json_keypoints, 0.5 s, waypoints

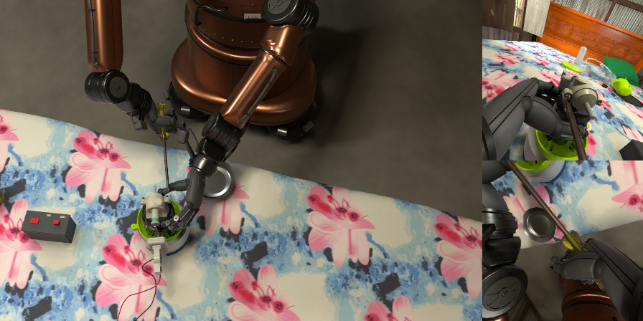R 562 -10 159, -35 89 -28, 11 -26 -96, 0, tips 29 46 96, 17 34 55, 5 33 55, -7 29 51. L 773 -6 138, 55 -76 -35, -81 -59 -1, 56, tips 12 -4 105, 17 -72 105, 3 -72 106, -11 -75 102. Camera 1172 264 1273, -44 -11 -89, -25 97 1
{"right": {"points": [604.2, -117.3, 193.2, 561.2, -7.5, 168.7, 563.3, -12.7, 149.5], "thumb": [28.9, 46.0, 96.2], "index": [17.2, 33.6, 55.1], "middle": [5.3, 33.2, 55.1], "ring": [-7.3, 28.8, 50.6]}, "left": {"points": [706.2, 85.2, 179.3, 742.0, -28.0, 137.6, 803.3, 16.6, 138.1], "thumb": [12.0, -3.7, 104.7], "index": [17.5, -71.9, 105.4], "middle": [3.4, -72.4, 105.8], "ring": [-10.9, -75.3, 102.4]}}

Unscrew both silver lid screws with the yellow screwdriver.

{"right": {"points": [605.3, -120.4, 178.0, 561.7, -8.3, 183.9, 562.1, -8.9, 163.9], "thumb": [28.8, 47.9, 96.1], "index": [18.0, 36.2, 50.1], "middle": [5.7, 35.2, 49.5], "ring": [-7.6, 32.6, 48.1]}, "left": {"points": [706.2, 85.1, 179.0, 748.0, -23.8, 137.6, 797.2, 11.9, 137.8], "thumb": [14.8, -36.5, 99.5], "index": [16.9, -51.4, 102.5], "middle": [4.1, -61.2, 104.4], "ring": [-10.9, -72.1, 102.6]}}
